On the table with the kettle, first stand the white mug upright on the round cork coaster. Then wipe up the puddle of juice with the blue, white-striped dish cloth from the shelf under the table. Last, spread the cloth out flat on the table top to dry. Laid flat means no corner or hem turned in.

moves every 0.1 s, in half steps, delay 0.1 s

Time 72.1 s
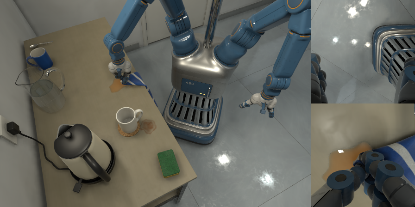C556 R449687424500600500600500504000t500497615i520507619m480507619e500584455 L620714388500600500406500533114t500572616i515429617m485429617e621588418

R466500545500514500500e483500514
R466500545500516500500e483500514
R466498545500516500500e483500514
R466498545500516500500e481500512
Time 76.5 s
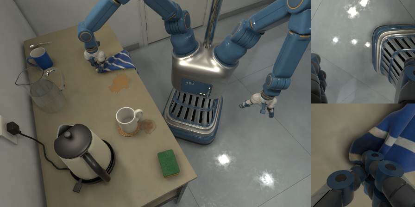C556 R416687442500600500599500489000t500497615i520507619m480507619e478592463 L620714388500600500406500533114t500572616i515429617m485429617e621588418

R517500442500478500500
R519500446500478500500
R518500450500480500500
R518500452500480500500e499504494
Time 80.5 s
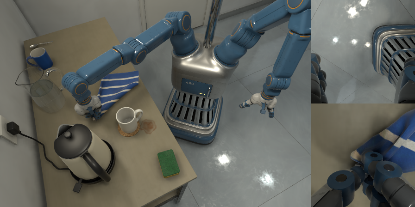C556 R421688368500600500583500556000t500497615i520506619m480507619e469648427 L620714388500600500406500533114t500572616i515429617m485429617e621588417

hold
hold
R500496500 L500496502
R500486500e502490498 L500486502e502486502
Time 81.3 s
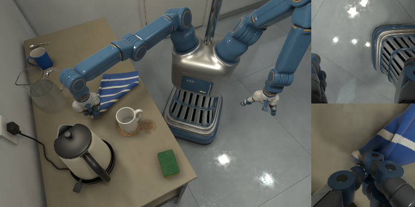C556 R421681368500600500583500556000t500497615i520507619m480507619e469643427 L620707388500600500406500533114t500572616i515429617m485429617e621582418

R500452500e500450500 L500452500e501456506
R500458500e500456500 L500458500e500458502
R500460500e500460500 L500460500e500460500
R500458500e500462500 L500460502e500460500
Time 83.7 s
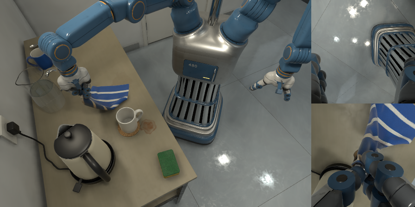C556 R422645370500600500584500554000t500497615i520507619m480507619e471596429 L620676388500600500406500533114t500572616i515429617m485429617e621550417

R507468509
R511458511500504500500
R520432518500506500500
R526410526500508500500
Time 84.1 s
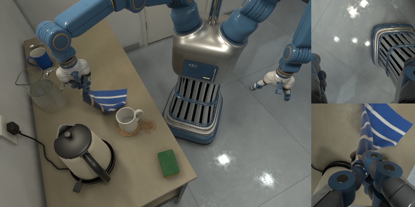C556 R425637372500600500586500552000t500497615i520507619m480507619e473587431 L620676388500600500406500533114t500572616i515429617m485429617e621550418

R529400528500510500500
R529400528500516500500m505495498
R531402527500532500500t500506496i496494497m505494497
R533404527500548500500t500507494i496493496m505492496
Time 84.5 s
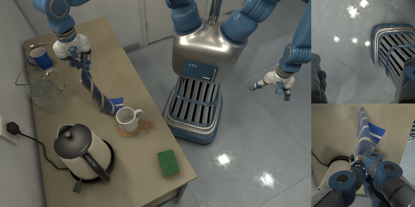C556 R431615378500600500591500541000t500497615i520507619m480508619e478573437 L620676388500600500406500533114t500572616i515429617m485429617e621550418

R532410525500560500500t500509494i496492496m505491496
R530422523500568500500t500510493i496491495m505491495
R526440518500570498500t500512492i496490495m505490495
R521458514500570498500t500512491m505490494
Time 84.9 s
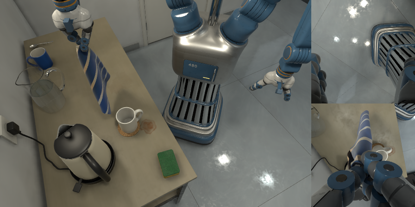C556 R438596383499600499600501495000t500497615i520506619m480506619e483564442 L620676388500600500406500533114t500572616i515429617m485429617e621550418

R515474511502570500500
R511484509502572500500
R509490507500572498500
R507492507500570498500t500511492e514492501
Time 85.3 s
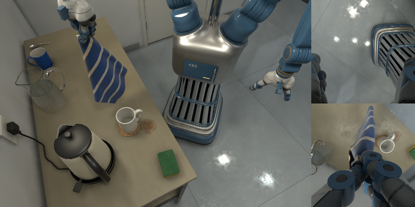C556 R441591385500600500582500443000t500498615i520506618m480507619e486561443 L620676388500600500406500533114t500572616i515429617m485429617e621550418

R509492505500570500500i495491495e518490498
R509494505500570500500e514490503
R507496507500572500500e512490505
R507496507500572500500e512490505
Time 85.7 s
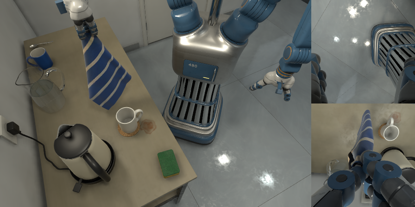C556 R442590387500600500541500409000t500498615i521505618m480507619e489559443 L620676388500600500406500533114t500572616i515429617m485429617e621550417

R509496505500570500500e514492503
R511498505500570500500
R509498505500572500500
R507498505500572500500
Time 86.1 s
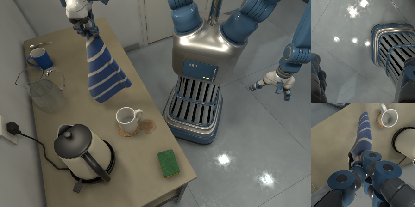C556 R444589388500600500487500401000t500498615i521505618m480507619e492556444 L620676388500600500406500533114t500572616i515429617m485429617e621550417

R507498505500570500500
R509498505500570500500
R511498505500570500500
R509500507500572500500
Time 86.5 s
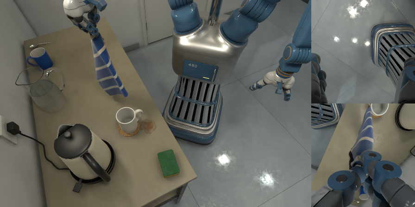C556 R446589389500600500437500422000t500498615i521505618m480507619e495555445 L620676388500600500406500533114t500572616i515429617m485429617e621550417

R507500505500572500500
R508500503500570500500
R509500505500570500500e520498494
R509500505500572500500
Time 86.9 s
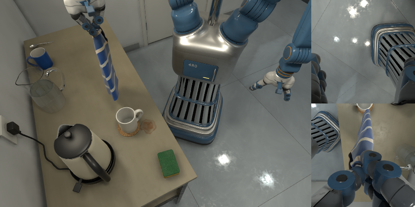C556 R448589390500600500406500467000t500498615i521505618m480507619e498553445 L620676388500600500406500533114t500572616i515429617m485429617e621550417

R509500505500572500500
R509502505500570500500
R508502503500570500500
R506500503500562500500
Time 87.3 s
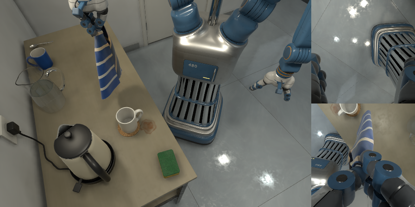C556 R450590391500600500402500521000t500498615i521505618m480507619e502553444 L620676388500600500406500533114t500572616i515429617m485429617e621550418

R504500502500534500500
R502500502500510500500
Rt500508494i494494497m505492496
Rt500504497i494497499m505495498
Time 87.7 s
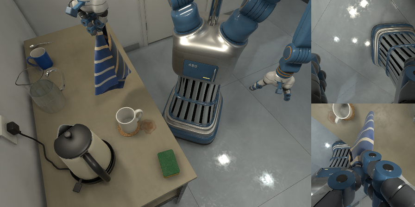C556 R450590391500600500410500543000t500498615i521505618m480507619e504553444 L620676388500600500406500533114t500572616i515429617m485429617e621550418

Rm505496498
hold
hold
Rm505495498
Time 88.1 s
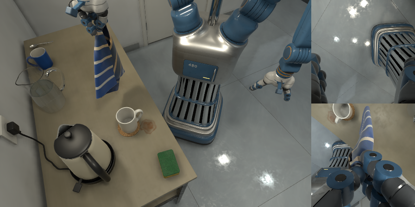C556 R450590391500600500410500543000t500497615i521505618m480507619e504553444 L620676388500600500406500533114t500572616i515429617m485429617e621550418

hold
hold
hold
hold
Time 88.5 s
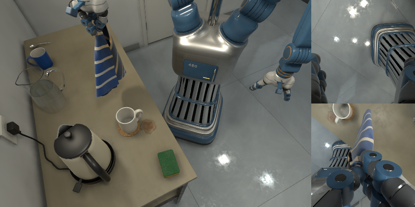C556 R450590391500600500409500543000t500497615i521505618m480507619e504553444 L620676388500600500406500533114t500572616i515429617m485429617e621550418

hold
hold
hold
hold
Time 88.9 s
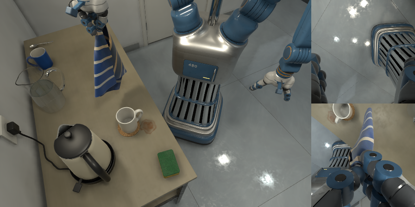C556 R450590391500600500409500543000t500497615i521505618m480507619e504553444 L620676388500600500406500533114t500572616i515429617m485429617e621550418

hold
hold
hold
hold
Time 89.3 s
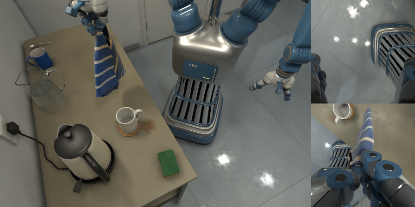C556 R450590391500600500409500543000t500497615i521505618m480507619e504553444 L620676388500600500406500533114t500572616i515429617m485429617e621550418

hold
hold
hold
hold
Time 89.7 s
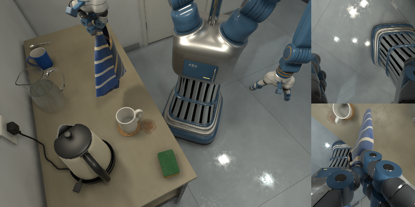C556 R450590391500600500409500543000t500497615i521505618m480507619e504553444 L620676388500600500406500533114t500572616i515429617m485429617e621550418

hold
hold
hold
hold
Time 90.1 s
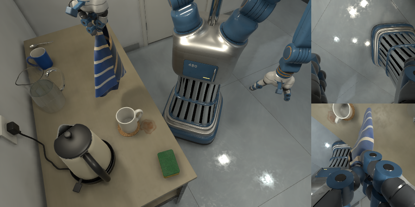C556 R450590391500600500409500543000t500497615i521505618m480507619e504553444 L620676388500600500406500533114t500572616i515429617m485429617e621550418

hold
hold
hold
hold
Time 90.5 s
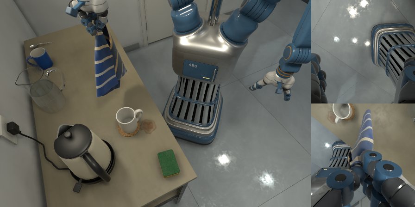C556 R450590391500600500409500543000t500497615i521505618m480507619e504553444 L620676388500600500406500533114t500572616i515429617m485429617e621550418

hold
hold
hold
hold
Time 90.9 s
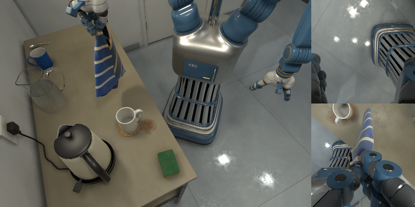C556 R450590391500600500409500543000t500497615i521505618m480507619e504553444 L620676388500600500406500533114t500572616i515429617m485429617e621550418

hold
hold
hold
hold
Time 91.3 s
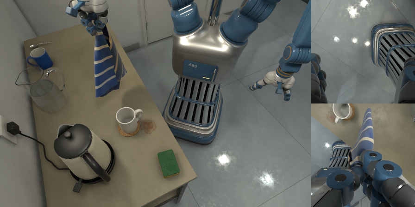C556 R450590391500600500409500543000t500497615i521505618m480507619e504553444 L620676388500600500406500533114t500572616i515429617m485429617e621550418

hold
hold
hold
hold
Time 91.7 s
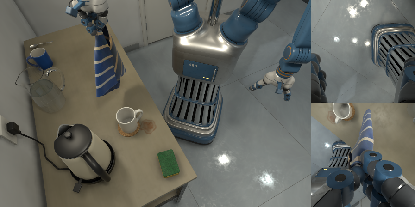C556 R450590391500600500409500543000t500497615i521505618m480507619e504553444 L620676388500600500406500533114t500572616i515429617m485429617e621550418

hold
hold
hold
hold
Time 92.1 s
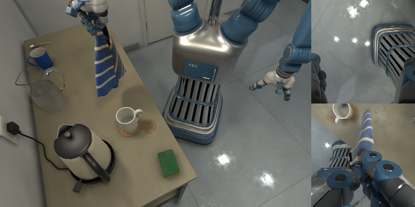C556 R450590391500600500409500543000t500497615i521505618m480507619e504553444 L620676388500600500406500533114t500572616i515429617m485429617e621550418

hold
hold
hold
hold
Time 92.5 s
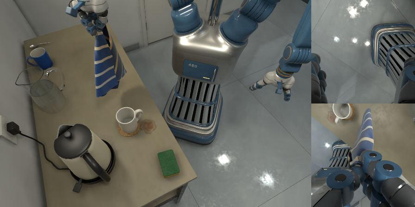C556 R450590391500600500409500543000t500497615i521505618m480507619e504553444 L620676388500600500406500533114t500572616i515429617m485429617e621550418

hold
hold
hold
hold
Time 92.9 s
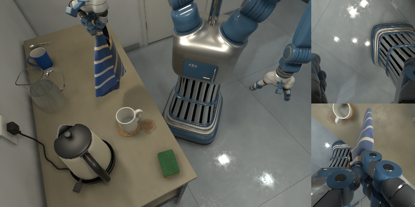C556 R450590391500600500409500543000t500497615i521505618m480507619e504553444 L620676388500600500406500533114t500572616i515429617m485429617e621550418

hold
hold
hold
hold
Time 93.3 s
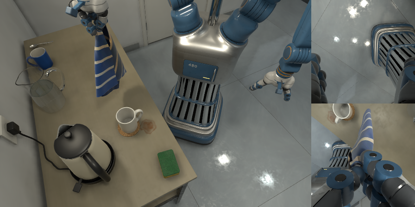C556 R450590391500600500409500543000t500497615i521505618m480507619e504553444 L620676388500600500406500533114t500572616i515429617m485429617e621550418

hold
hold
hold
hold
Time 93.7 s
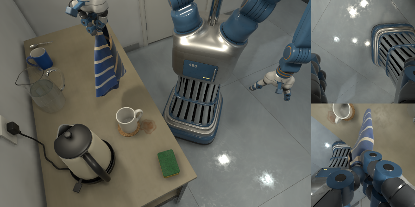C556 R450590391500600500409500543000t500497615i521505618m480507619e504553444 L620676388500600500406500533114t500572616i515429617m485429617e621550418

hold
hold
hold
hold
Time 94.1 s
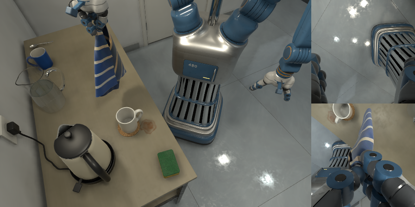C556 R450590391500600500409500543000t500497615i521505618m480507619e504553444 L620676388500600500406500533114t500572616i515429617m485429617e621550418

hold
hold
R500498500500502500500 L462482483493508511500t500497500i500505500m500505500
R500498500500504500500 L425462465486518521500t500490500i500510500m500510500
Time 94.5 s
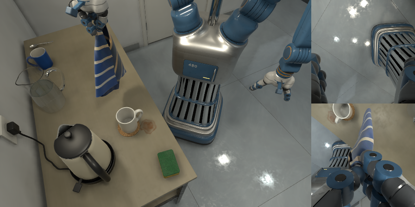C556 R450590391500600500410500543000t500497615i521505618m480507619e504553444 L619676388499600500406499534114t500572616i515430617m485430617e621550418

R500500502500506500500 L412456460484520524500t500488500i500512500m500512500
R500500502500508500500 L412458458484520524500t500489499i500511499m500511499
R500500500500510500500 L412458456484520526500t500490499i500511499m500511499
R500498500500512500500 L412456458484520526500t500489500i500511500m500511500
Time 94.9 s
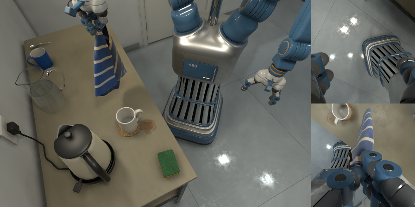C556 R450590391500600500412500547000t500497615i521505618m480507619e504553443 L600667378481597489413488548093t500559616i515443618m485443618e624548423

R500498502500514500500 L410456460484520524500t500488500i500512500m500512500
R500498502498516500500 L409460466484518524500t500488500i500512500m500512500
R500500500500516500500 L405466474486516523500t500488500i500512500m500512500
R500500500500518500500 L402470485486518523500t500488500i500512500m500512500
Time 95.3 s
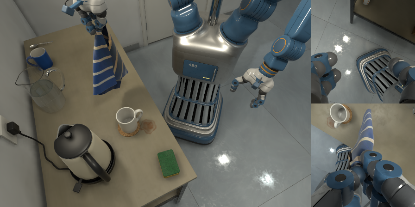C556 R450590391500600499418500557000t500497615i521505618m480507619e505553443 L580658370462591482424480562068t500547616i515456617m485456617e626549423

R500500500500520500500 L401476497484518524500t500493500i500505500m500505500
R500498502500520500500 L404480507484518524500t500494499i500505499m500505499
R502498502500520500500 L403484515486518523500t500498500i500502500m500502500
R502500500500520500500e507504491 L397486517486518521500t500497500i500502500m500502500
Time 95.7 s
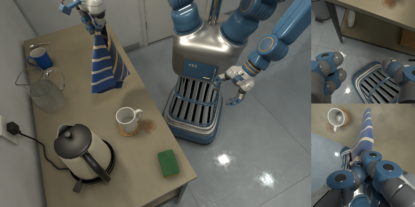C556 R450590391500600500427500569000t500497615i521505618m480507619e505553443 L558653370445581479438476574051t500537616i515463617m485463617e628552418

R500500500500520500500 L395486518486518521500t500490497i500508498m500508498
R498500500500520500500 L395484518486516521500t500499500i500501500m500501500
R500498502500520500500 L397484517486516521500t500493498i500506499m500506499
R500498502500518500500 L395486520488516521500t500502501i500500501m500500501
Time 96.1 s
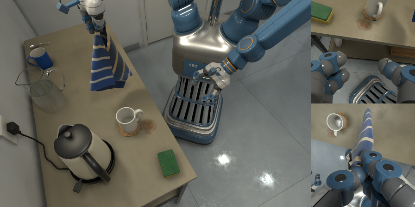C556 R450590391500600500439500579000t500497615i521505618m480507619e506554441 L535650373431569480452476584042t500533615i515467617m485467617e628561407

R500500500500518500500 L395486518488516521500t500497500i500502500m500502500
R500500500500516500500 L395486518486518521500t500503501i500499501m500499501
R500500500500514500500 L395486518486516521500
R500498502500512500500 L399486519486516521500
